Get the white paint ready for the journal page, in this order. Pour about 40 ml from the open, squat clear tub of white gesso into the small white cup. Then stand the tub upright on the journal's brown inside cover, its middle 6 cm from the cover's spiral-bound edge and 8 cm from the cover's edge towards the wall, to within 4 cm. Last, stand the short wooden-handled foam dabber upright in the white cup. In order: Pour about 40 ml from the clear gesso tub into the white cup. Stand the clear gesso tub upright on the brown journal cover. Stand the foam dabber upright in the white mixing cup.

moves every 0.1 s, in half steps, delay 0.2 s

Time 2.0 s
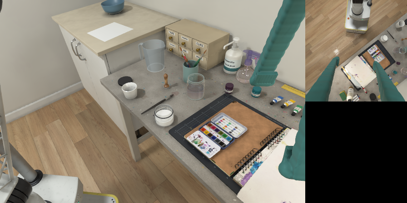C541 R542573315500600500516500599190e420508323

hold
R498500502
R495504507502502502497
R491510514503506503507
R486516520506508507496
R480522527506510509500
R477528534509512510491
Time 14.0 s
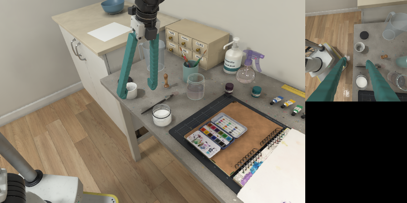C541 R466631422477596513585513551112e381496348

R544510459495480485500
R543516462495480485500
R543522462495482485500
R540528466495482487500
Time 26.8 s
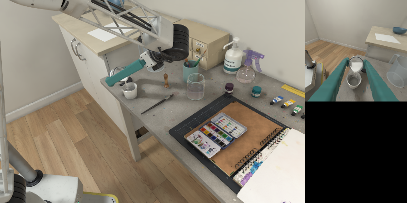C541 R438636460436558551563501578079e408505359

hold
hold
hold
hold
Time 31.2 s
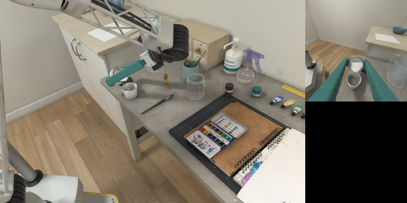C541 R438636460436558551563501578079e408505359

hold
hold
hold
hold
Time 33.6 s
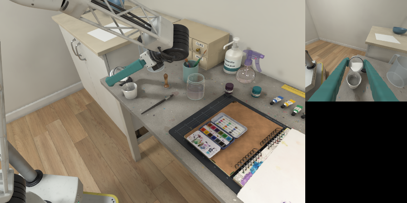C541 R438636460436558551563501578079e408505359

hold
hold
hold
hold
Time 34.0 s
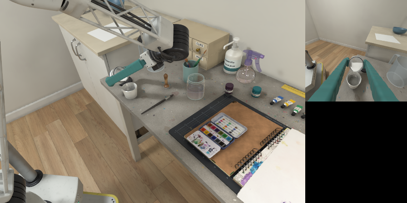C541 R438636460436558551563501578079e408505359

hold
hold
hold
hold
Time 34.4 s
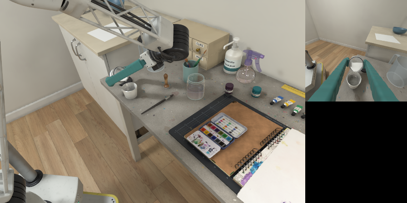C541 R438636460436558551563501578079e408505359

hold
hold
hold
hold
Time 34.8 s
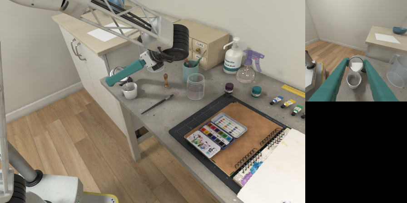C541 R438636460436558551563501578079e408505359

hold
hold
hold
hold
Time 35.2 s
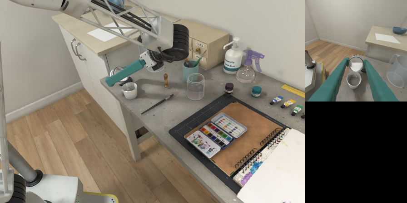C541 R438636460436558551563501578079e408505359

hold
hold
hold
hold
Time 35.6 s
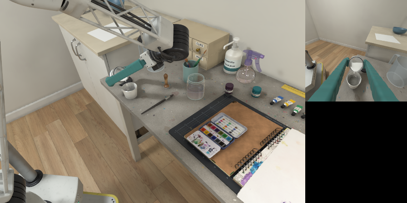C541 R438636460436558551563501578079e408505359

hold
hold
hold
hold
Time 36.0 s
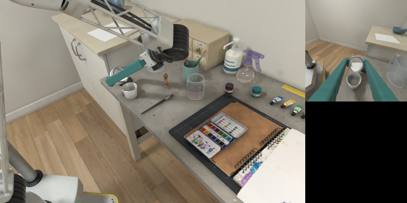C541 R438636460436558551563501578079e408505359

hold
hold
hold
hold
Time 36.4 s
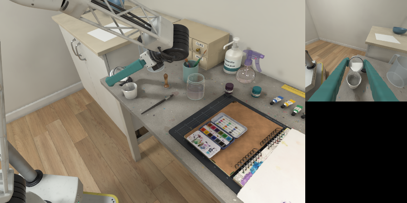C541 R438636460436558551563501578079e408505359

hold
hold
hold
hold
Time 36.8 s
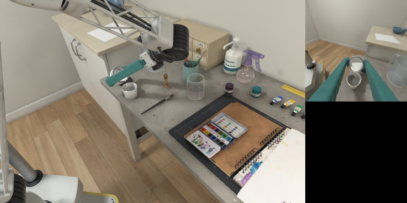C541 R438636460436558551563501578079e408505359

hold
hold
hold
hold
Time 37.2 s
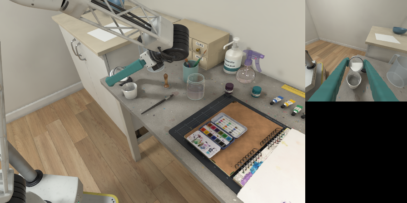C541 R438636460436558551563501578079e408505359

hold
hold
hold
hold
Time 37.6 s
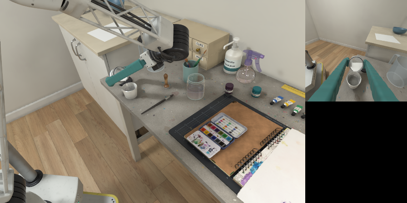C541 R438636460436558551563501578079e408505359

hold
hold
R500498498
R500498498502500502500
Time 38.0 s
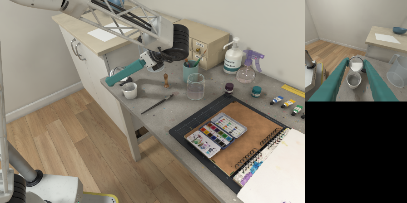C541 R438636460436558551563501578079e408505359

R500498500503500503500
R502498500503500503500
R502498500503500503500
R500498500503500503500
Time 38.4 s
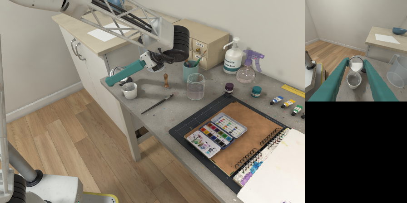C541 R438636460436557551563501578079e408506359

R498498500503500503500
hold
R500498500500500502500
hold
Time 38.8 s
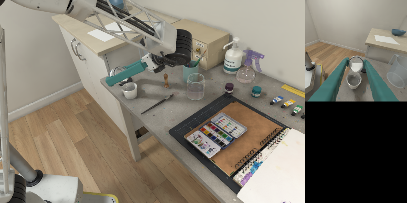C541 R438636460434554552563501578079e410506359

hold
hold
hold
hold
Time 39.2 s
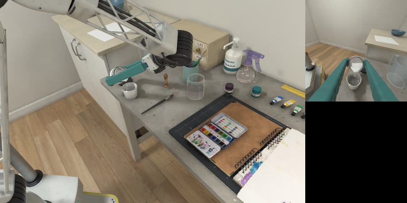C541 R438636460434554552563501578079e411507359

hold
hold
hold
hold
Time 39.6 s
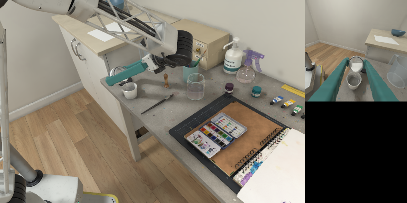C541 R438636460434554553563501578079e411507359

hold
hold
hold
hold
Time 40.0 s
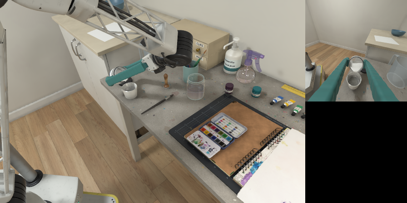C541 R438636460434554553563501578079e411507359

hold
hold
hold
hold
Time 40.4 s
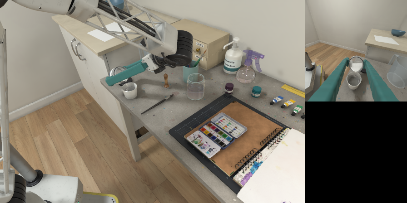C541 R438636460434554552563501578079e411507359

hold
hold
hold
hold
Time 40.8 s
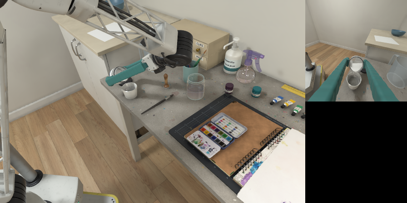C541 R438636460434554553563501578079e411507359

hold
hold
hold
hold
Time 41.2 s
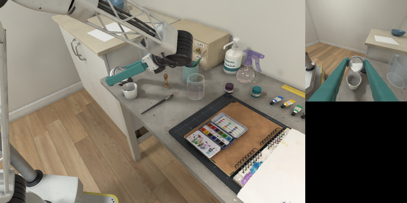C541 R438636460434554552563501578079e411507359

hold
hold
hold
hold
